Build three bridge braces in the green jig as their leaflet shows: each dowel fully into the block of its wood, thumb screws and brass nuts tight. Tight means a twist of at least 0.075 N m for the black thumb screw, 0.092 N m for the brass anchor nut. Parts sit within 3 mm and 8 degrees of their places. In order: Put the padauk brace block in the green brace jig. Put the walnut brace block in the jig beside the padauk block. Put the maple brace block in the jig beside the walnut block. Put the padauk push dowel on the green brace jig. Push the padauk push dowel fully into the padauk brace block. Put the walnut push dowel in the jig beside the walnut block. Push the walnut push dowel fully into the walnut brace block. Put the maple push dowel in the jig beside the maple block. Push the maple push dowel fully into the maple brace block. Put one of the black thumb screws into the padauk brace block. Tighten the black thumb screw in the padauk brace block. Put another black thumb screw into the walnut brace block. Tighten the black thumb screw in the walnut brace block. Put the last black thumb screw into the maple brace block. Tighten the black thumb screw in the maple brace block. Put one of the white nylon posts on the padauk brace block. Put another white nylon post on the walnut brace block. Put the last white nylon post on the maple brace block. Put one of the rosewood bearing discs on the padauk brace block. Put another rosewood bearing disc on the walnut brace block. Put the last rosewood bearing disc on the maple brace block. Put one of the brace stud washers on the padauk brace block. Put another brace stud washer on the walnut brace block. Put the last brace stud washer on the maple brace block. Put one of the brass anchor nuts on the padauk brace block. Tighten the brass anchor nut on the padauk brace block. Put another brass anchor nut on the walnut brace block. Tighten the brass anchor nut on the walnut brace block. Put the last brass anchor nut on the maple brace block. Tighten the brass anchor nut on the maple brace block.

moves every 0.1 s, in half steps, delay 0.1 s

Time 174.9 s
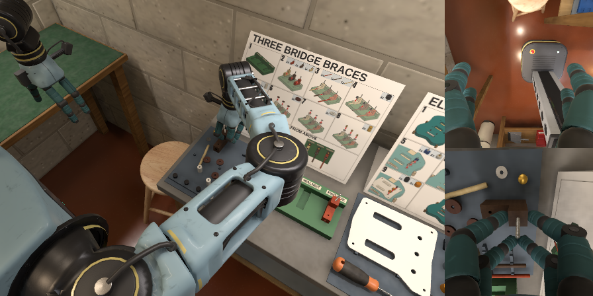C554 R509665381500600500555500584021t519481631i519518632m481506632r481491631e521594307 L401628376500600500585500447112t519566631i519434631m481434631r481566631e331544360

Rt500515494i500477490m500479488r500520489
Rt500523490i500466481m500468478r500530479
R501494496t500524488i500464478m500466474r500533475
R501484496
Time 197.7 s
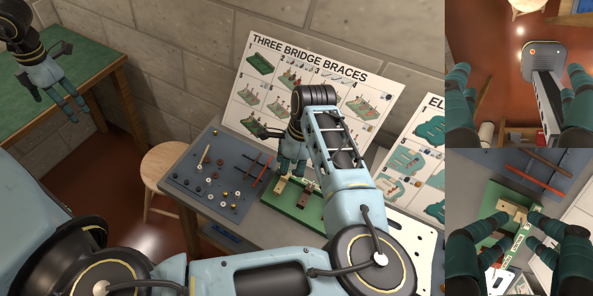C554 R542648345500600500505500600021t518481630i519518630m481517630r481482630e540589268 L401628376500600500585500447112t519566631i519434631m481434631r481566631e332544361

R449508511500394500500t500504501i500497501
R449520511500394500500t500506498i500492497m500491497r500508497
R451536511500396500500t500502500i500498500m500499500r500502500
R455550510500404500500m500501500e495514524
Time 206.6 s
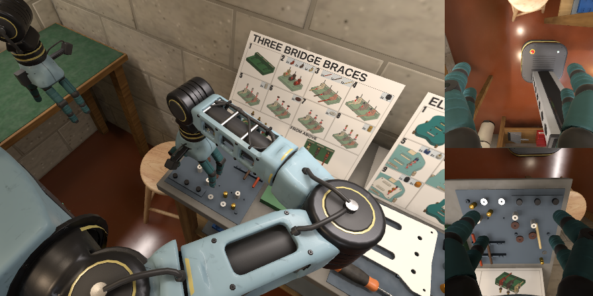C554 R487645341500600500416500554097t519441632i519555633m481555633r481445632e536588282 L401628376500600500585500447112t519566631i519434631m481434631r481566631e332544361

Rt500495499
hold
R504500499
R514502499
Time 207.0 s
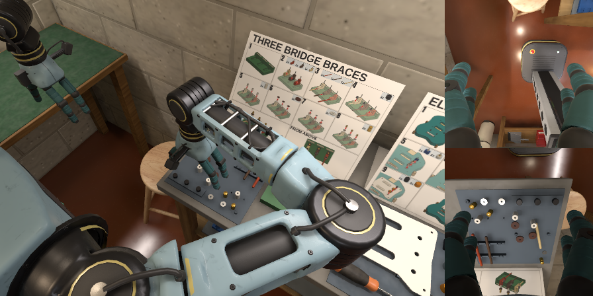C554 R487645341500600500416500554112t519434631i519566631m481566631r481434631e536588282 L401628376500600500585500447112t519566631i519434631m481434631r481566631e332544361

R531504503498498500500t500502501i500497501m500497501r500503501
R557510508t500509503i500486504m500486504r500514504
R585516514t500508500i500492500m500492500r500508500
R615524520t500509499i500491499m500491499r500509499
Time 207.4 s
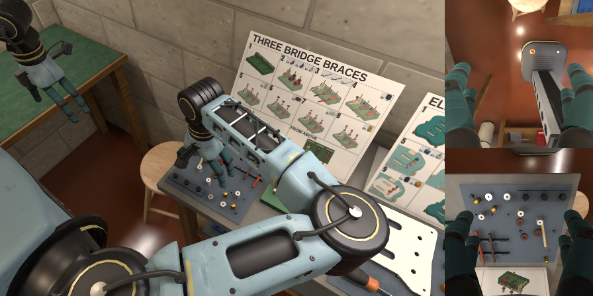C554 R493646342500600499415500553104t519439633i519560633m481560633r481440633e537588280 L401628376500600500585500447112t519566631i519434631m481434631r481566631e332544361

R636534524502500500500t500506498i500495498m500495498r500505498
R645544526t500508499i500492499m500492499r500508499
R638556523t500510499i500491499m500491499r500509499
R616562518t500511499i500490499m500490499r500510499
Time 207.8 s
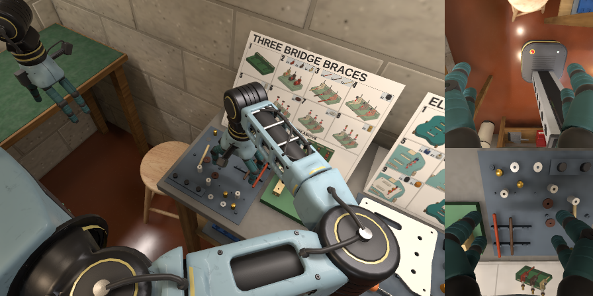C554 R515652346499600499415499553086t519449631i519551632m481551632r481449632e539590274 L401628376500600500585500447112t519566631i519434631m481434631r481566631e332544361

R584564510t500512500i500489500m500489500r500511500
R548554506t500513500i500488500m500488500r500512500
R521540502t500513500i500488500m500488500r500512500
R506522501t500512500i500488500m500488500r500512500
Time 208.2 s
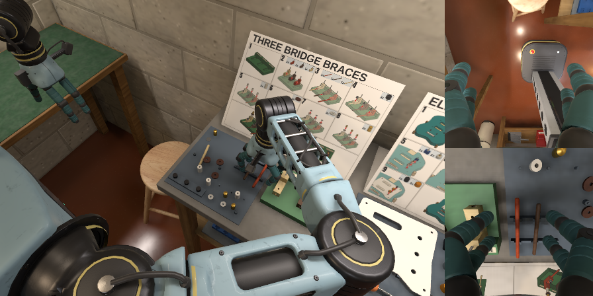C554 R528662348499600499415500553058t519465631i519539631m481539631r481461631e538593273 L401628376500600500585500447112t519566631i519434631m481434631r481566631e332544361

Rt500512500i500488500m500488500r500512500e499496506
Rt500512500i500488500m500488500r500512500
Rt500511500i500487500m500487500r500513500
Rt500505500i500489500m500489500r500511500
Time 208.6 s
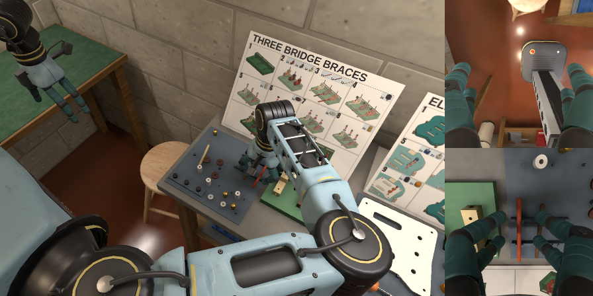C554 R529664348500600500415500553029t519480631i519525631m481525631r481475631e538594274 L401628376500600500585500447112t519566631i519434631m481434631r481566631e332544361

Rt500503500i500494500m500494500r500506500
Rt500503499i500495498m500495498r500505498
R497492497t500501500i500498500m500498500r500502500
R493484497500502500500t500505498i500491497m500491497r500509497
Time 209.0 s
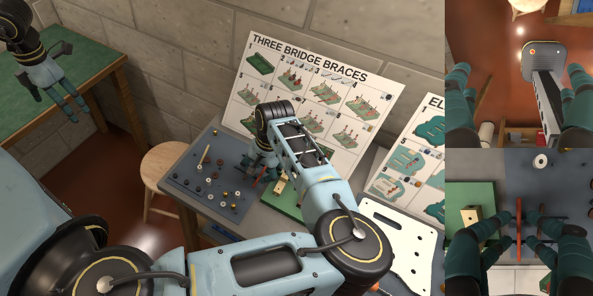C554 R529664348500600500415500553015t519485631i519516631m481516631r481484631e538593274 L401628376500600500585500447112t519566631i519434631m481434631r481566631e332544361

R478470494t500509496i500484494m500484494r500516494
R461458492t500499501i500501501m500501501r500499501
R435446485t500496502
R414438482m500508503r500492503
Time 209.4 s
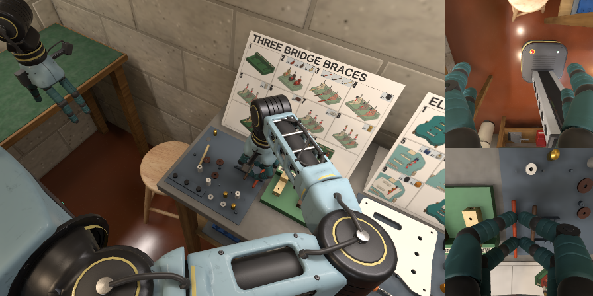C554 R525659348500600500416500554004t519488630i519509629m481509629r481491629e539592273 L401628376500600500585500447112t519566631i519434631m481434631r481566631e332544361

R397436477
R386438475i500502500
R380444475
R378450475
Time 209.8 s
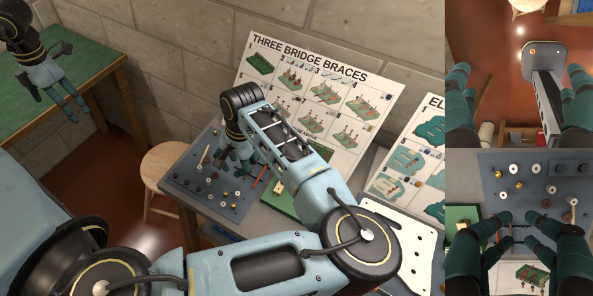C554 R508649345501600500416500554014t519485631i519515631m481515631r481485631e539590274 L401628376500600500585500447112t519566631i519434631m481434631r481566631e332544361

R389464477e490484541
R404476480e488488541
R431494484
R461508488
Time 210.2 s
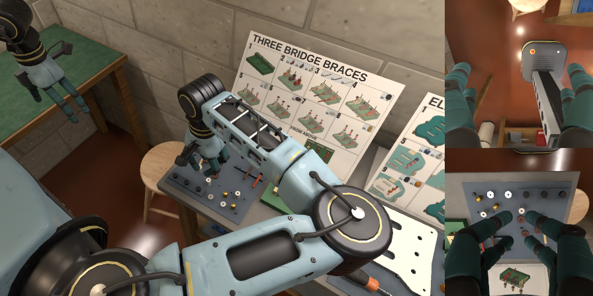C554 R491643341501600500416500554014t519485631i519515631m481515631r481485631e537587280 L401628376500600500585500447112t519566631i519434631m481434631r481566631e332545360

R482512494
hold
hold
hold
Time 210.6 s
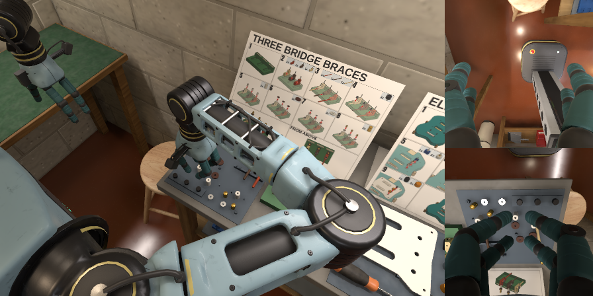C554 R487645341500600500416500554014t519485631i519515631m481515631r481485631e536588282 L401628376500600500585500447112t519566631i519434631m481434631r481566631e331545360

hold
Rt500498501i500501501m500502501r500498501
Rt500488503i500511503m500512503r500488503
Rt500472504i500529504m500529504r500471504
Rt500459501i500543501m500542501r500458501
Rt500465498i500541497m500540497r500460497
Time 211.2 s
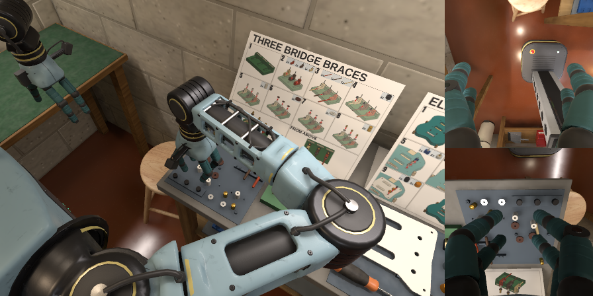C554 R487645341500600500416500554050t519466635i519532635m481532635r481468635e536588282 L401628376500600500585500447112t519566631i519434631m481434631r481566631e331545360

Rt500475496
hold
Rt500495498m500506498r500494498
hold
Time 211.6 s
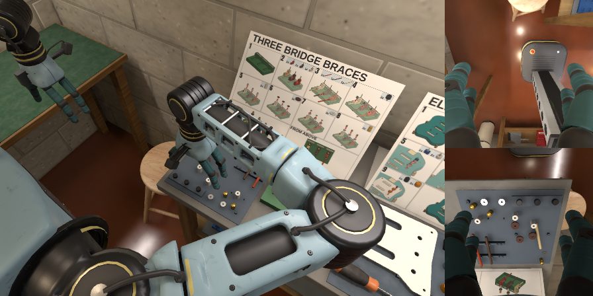C554 R487645341500600500416500554112t519434632i519565631m481564632r481436632e536588282 L401628376500600500585500447112t519566631i519434631m481434631r481566631e331545360

R503500497502500500500
R510500500504500499500
R525502501507500496500
R544504505511500494500
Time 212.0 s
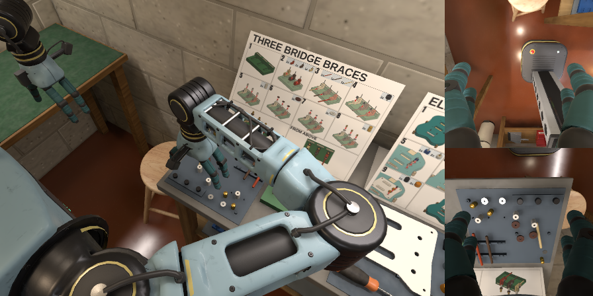C554 R488645341500600501416500554112t519434631i519566631m481566631r481434631e537588282 L401628376500600500585500447112t519566631i519434631m481434631r481566631e331545360

R567508508516500490500t500510500i500490500m500490500r500510500
R593514513523500485500t500512500i500488500m500488500r500512500
R612522515527500482500t500512500i500489500m500488500r500512500
R622530517531500481500t500511500i500489500m500489500r500511500
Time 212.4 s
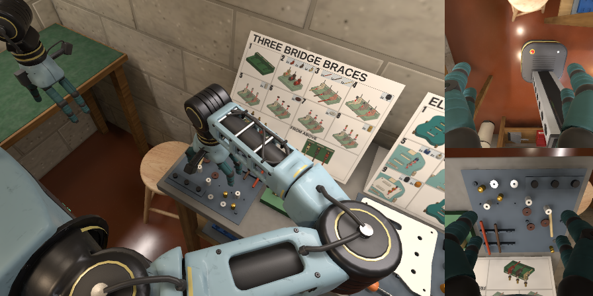C554 R500647343506599511416499553096t519444631i519557631m481557631r481443631e539588275 L401628376500600500585500447112t519566631i519434631m481434631r481566631e331545360

R622542517531500481500t500512497i500489499m500489499r500511499
R616554514528500480500t500512492i500489496m500489495r500511495
R601566511525500482500t500515485i500489490m500488489r500512489
R575572508519500486500t500515484i500483483m500483483r500517483e499518467
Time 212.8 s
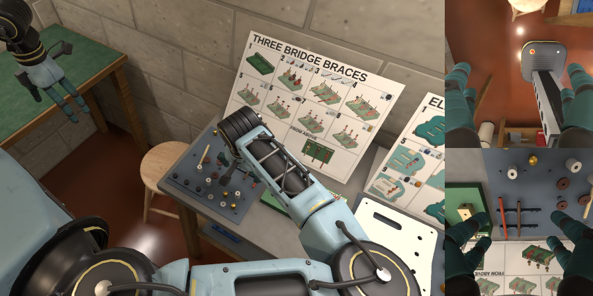C554 R519654346516595526415499553069t519459626i519544629m481544629r481456629e540591263 L401628376500600500585500447112t519566631i519434631m481434631r481566631e331545360

R548568504514500491500t500512487i500485484m500486484r500514484e498516482
R525554501t500509491i500489487m500489488r500511488e497514497
R510538498t500508496i500492492m500492493r500508493e498510500
Rt500510498i500492495m500492496r500508496
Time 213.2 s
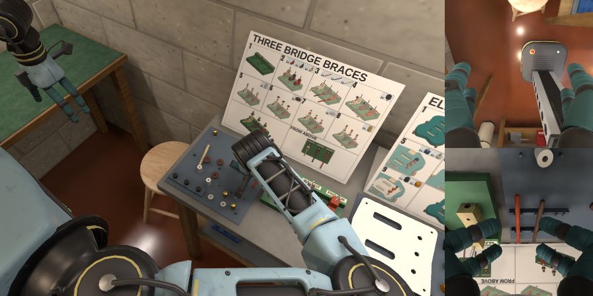C554 R528664347520592533415500553036t519475610i519528612m481527612r481473612e540593259 L401628376500600500585500447112t519566631i519434631m481434631r481566631e332544361

Rt500506500i500491498m500491498r500509498
Rt500505500i500490499m500491499r500509499
Rt500504500i500495500m500494500r500506500
Rt500504500i500495500m500495500r500505500
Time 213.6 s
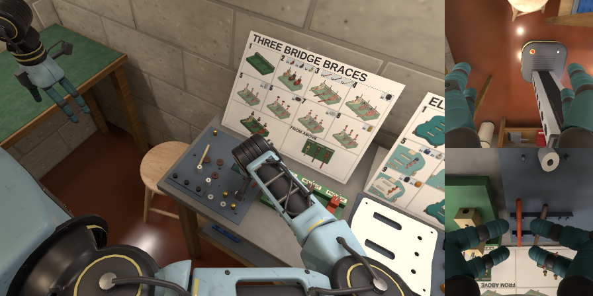C554 R528666347520592533415500553018t519483609i519518609m481518609r481482609e540594259 L401628376500600500585500447112t519566631i519434631m481434631r481566631e332544361

R498500498t500503499i500496498m500496498r500504498
R498504500t500501499i500498499m500498499r500502499
R498512500500500498500t500501500i500499500m500499500r500501500
R500520500t500500501
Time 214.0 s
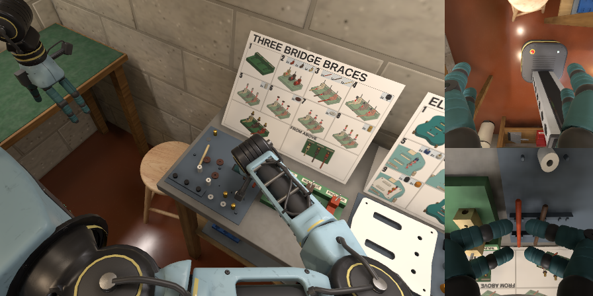C554 R528666347521592533415500553011t519487608i519514608m481514608r481486608e540594259 L401628376500600500585500447112t519566631i519434631m481434631r481566631e332544361

R500528500
R500530500
R498528500
R498520498
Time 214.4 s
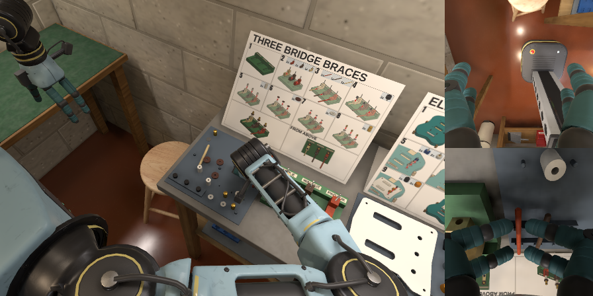C554 R528671348521592533415500553011t519487610i519514609m481514609r481486609e539596261 L401628376500600500585500447112t519566631i519434631m481434631r481566631e332544361

R500514498
R500508498
hold
hold
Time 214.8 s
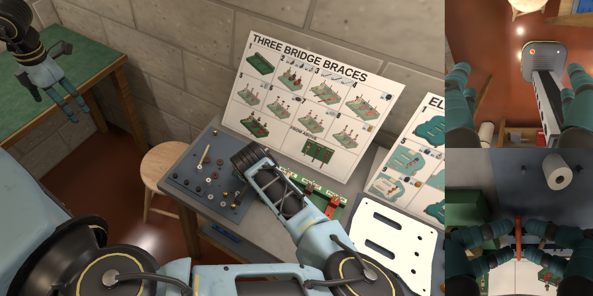C554 R528673348521592533415500553011t519487610i519514609m481514609r481486609e539597261 L401628376500600500585500447112t519566631i519434631m481434631r481566631e332544361

Rt500504500i500497500m500496500r500504500
Rt500505500i500495500m500495500r500505500
Rt500505499m500495500r500505500
Rt500506499i500495500m500495500r500505500
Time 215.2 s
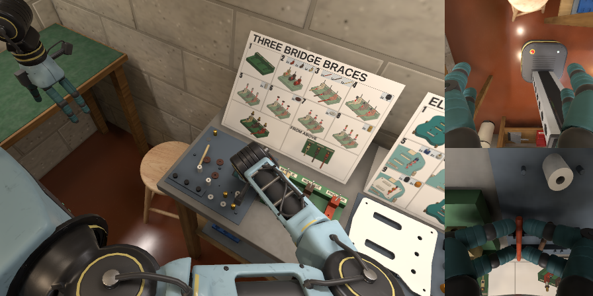C554 R528674348521592533415500553005t519490610i519511609m481510609r481490609e539597261 L401628376500600500585500447112t519566631i519434631m481434631r481566631e332544361

Rt500500499i500501500m500495500r500505500
Rt500501499i500499499m500499499r500501499
Rt500503498i500495497m500495497r500505497
Rt500506497i500491495m500492494r500508494
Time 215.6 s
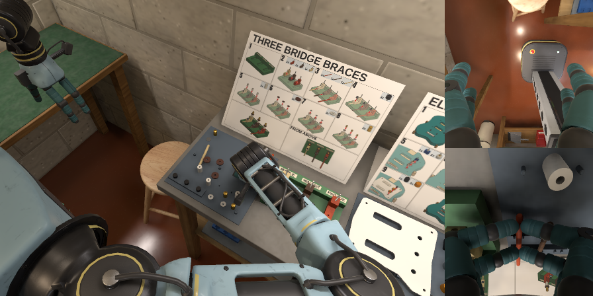C554 R528674348521592533415500553000t519493608i519509609m481507609r481493609e539597261 L401628376500600500585500447112t519566631i519434631m481434631r481566631e332544361

Rt500506496i500490494m500491493r500509493
hold
hold
R500494498
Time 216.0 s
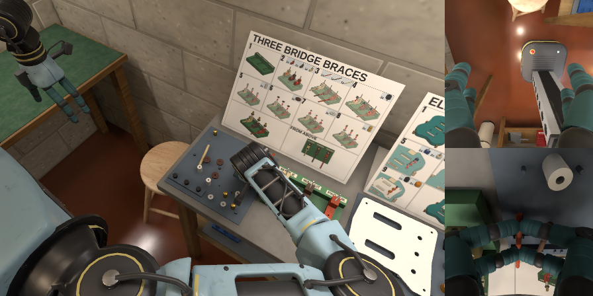C554 R528674348521592533415500553000t519494608i519508609m481505608r481495608e539597261 L401628376500600500585500447112t519566631i519434631m481434631r481566631e332544361

R500490498
R500482498500500502500
R498480498
R498484498
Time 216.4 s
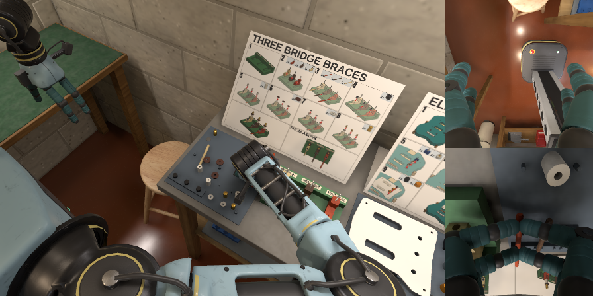C554 R528672348521592533415500553000t519494608i519508609m481505608r481495608e539596261 L401628376500600500585500447112t519566631i519434631m481434631r481566631e332544361

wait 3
R500498498
hold
R500494498
R500486498500500498500t500505497i500490492
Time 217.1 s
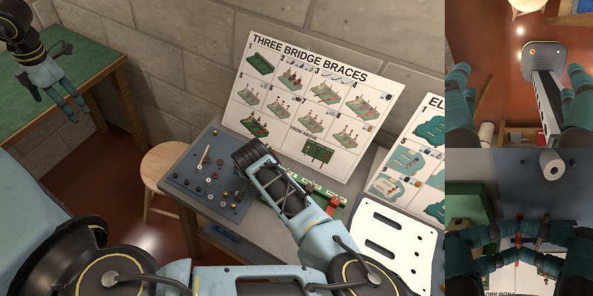C554 R528670348520592533415500553000t519494608i519508609m481505608r481495608e539596260 L401628376500600500585500447112t519566631i519434631m481434631r481566631e332544361

R496472499
R489458498
R479466498
R469496497
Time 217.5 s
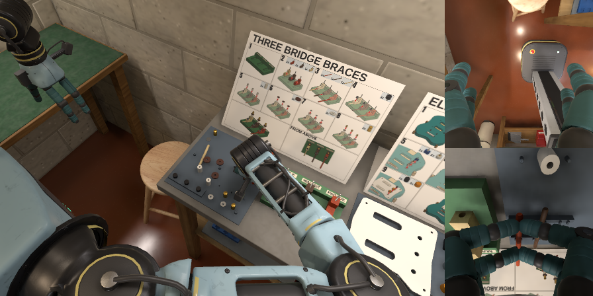C554 R527667348521592533415500553000t519494609i519508609m481505608r481495608e540595260 L401628376500600500585500447112t519566631i519434631m481434631r481566631e332544361

R469520499
R479530498
R489524498
R495514497
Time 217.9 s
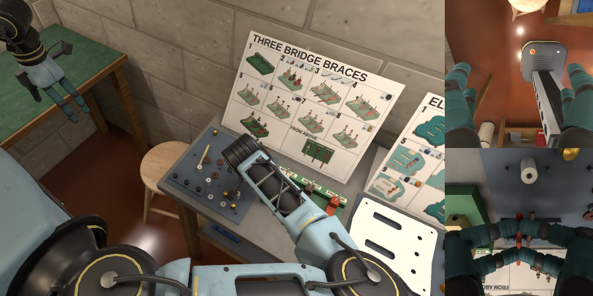C554 R523668348521592533415501553000t519494609i519508609m481505608r481495608e539596261 L401628376500600500585500447112t519566631i519434631m481434631r481566631e332544361

hold
hold
R500500498
hold
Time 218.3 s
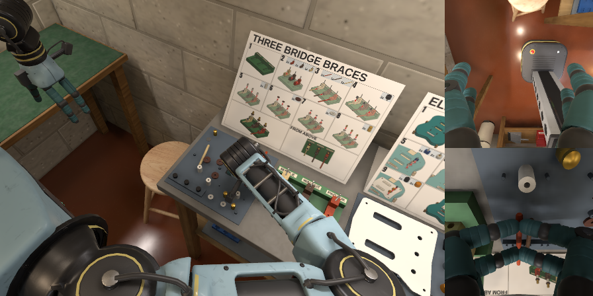C554 R523670347521592533415500553000t519494609i519508609m481505608r481495608e539597262 L401628376500600500585500447112t519566631i519434631m481434631r481566631e332544361

hold
R500502500
R500506500
R500510500500498502500
R500512500
R500512498
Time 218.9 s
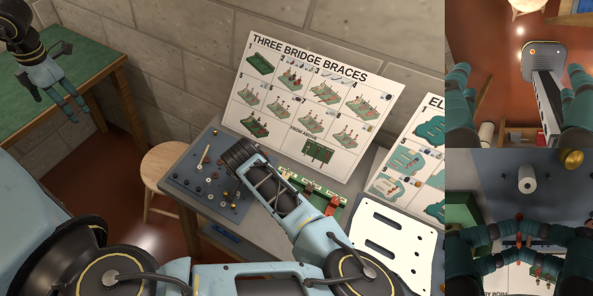C554 R523671348521592533415500553000t519494609i519508609m481505608r481495608e539597262 L401628376500600500585500447112t519566631i519434631m481434631r481566631e332544361

R500510498502498500500
hold
R500504498
hold
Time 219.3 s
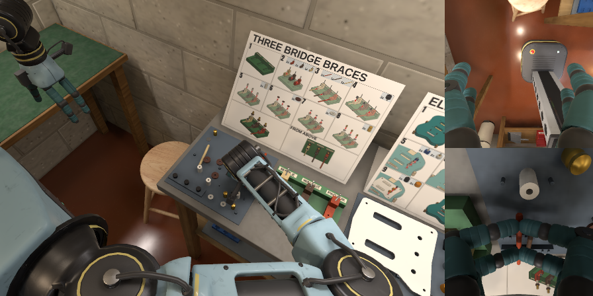C554 R523672348520592534415500552000t519494609i519507609m481505608r481495608e539597262 L401628376500600500585500447112t519566631i519434631m481434631r481566631e332544361

hold
hold
R500488500
R500476498498502500500
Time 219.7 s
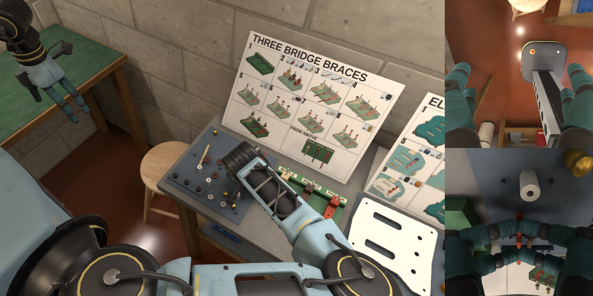C554 R523673348520592534415500552000t519494609i519507609m481505608r481495608e539598262 L401628376500600500585500447112t519566631i519434631m481434631r481566631e332544361

R501452496e505476495
R505430487
R519412465498500500500
R536406437
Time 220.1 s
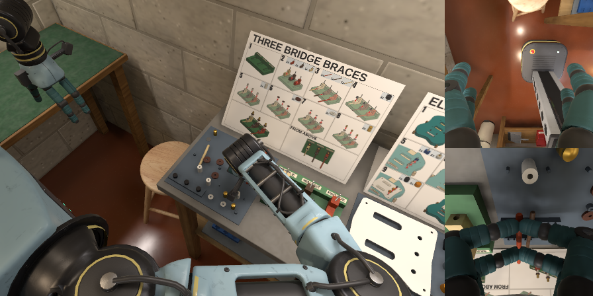C554 R524665347520592533415500553000t519494609i519507609m481505608r481495608e540595261 L401628376500600500585500447112t519566631i519434631m481434631r481566631e332544361

R552422407496500501500
R565444386495500503500
R573472374493500504500
R576494367493500504500
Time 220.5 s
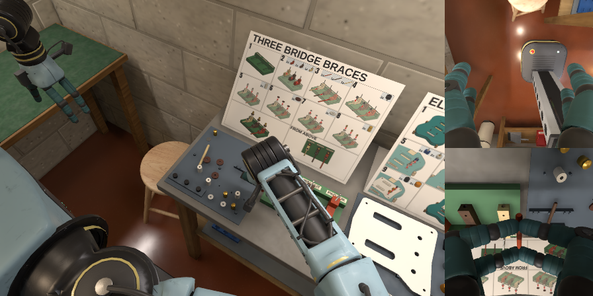C554 R532653332519593531415500553000t519494609i519507609m481505608r481495608e538589244 L401628376500600500585500447112t519566631i519434631m481434631r481566631e332544361

R578516367493500504500
R576532367493500504500
R571546374
R565558384494500501500
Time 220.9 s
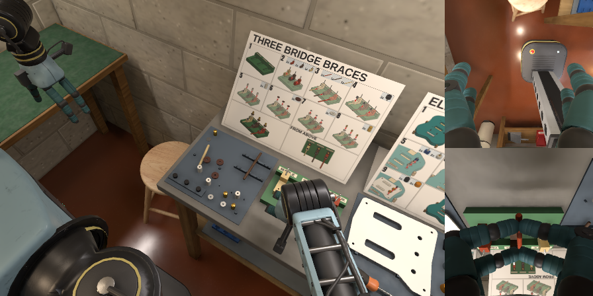C554 R545656311517594528415500552000t519493609i519507609m481505608r481495608e530585223 L401628376500600500585500447112t519566631i519434631m481434631r481566631e332544361

R553566405e468494458
R540568428496502501500e483500479
R523558456
R511544477
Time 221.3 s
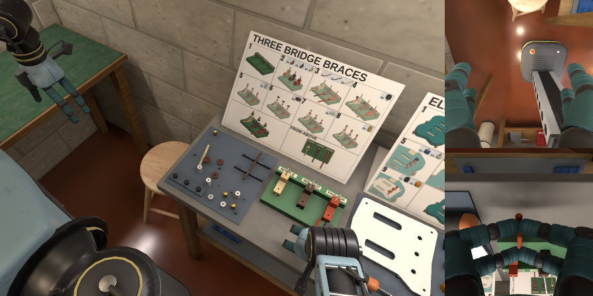C554 R553666296516595526415500552000t519493609i519507609m481505608r481495608e524584215 L401628376500600500585500447112t519566631i519434631m481434631r481566631e332544361

Rt500507495
hold
R498502498
hold
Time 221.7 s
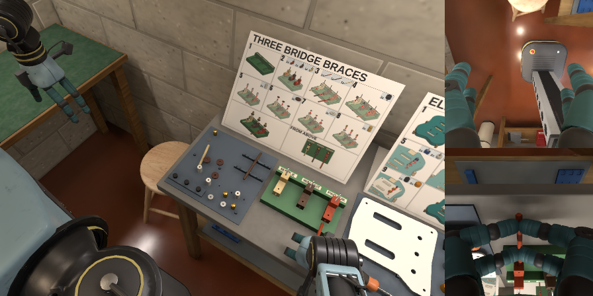C554 R554671294516595526415500553000t519494609i519507609m481505608r481495608e524584215 L401628376500600500585500447112t519566631i519434631m481434631r481566631e332544361

R498500498
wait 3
R496498501
hold
hold
